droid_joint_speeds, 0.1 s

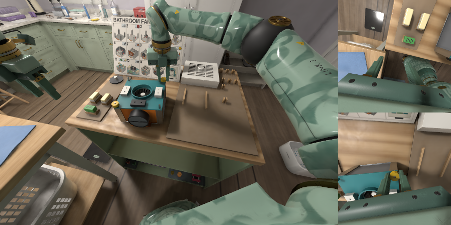R joints 114 19 -96 66 -117 113 23, 617 -127 972, 0 -1 -100, -23 -97 1, 24. L joints 128 42 -109 81 145 -111 45, 578 282 1014, 0 0 -100, -47 -88 0, 60. Torso joints 232. Base. Head -17 50. Camera 187 -23 1261, 61 -19 -77, -29 -96 0

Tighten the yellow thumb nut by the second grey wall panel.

[-0.07, -0.01, 0.14, -0.02, -0.19, 0.14, 1.71, 0.80, 0.00, 0.00, 0.00, -0.01, 0.00, 0.00, 0.00, 0.45, -0.001, 0.000, 0.000, 0.00, 0.00, 0.00]
